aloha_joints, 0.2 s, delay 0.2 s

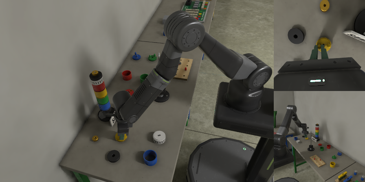R joints -39 56 79 -4 35 15, 563 317 35, 16 8 -98, 45 -89 0, 11. Torso joints 520. Base. Camera 200 856 911, 31 -66 -69, -94 -33 -10
[-0.686, 0.975, 1.384, -0.067, 0.605, 0.270, 0.10, 0.520, 0.000, 0.000, 0.000]

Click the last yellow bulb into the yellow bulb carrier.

[-0.687, 0.967, 1.385, -0.068, 0.615, 0.272, 0.00, 0.520, 0.000, 0.000, 0.000]
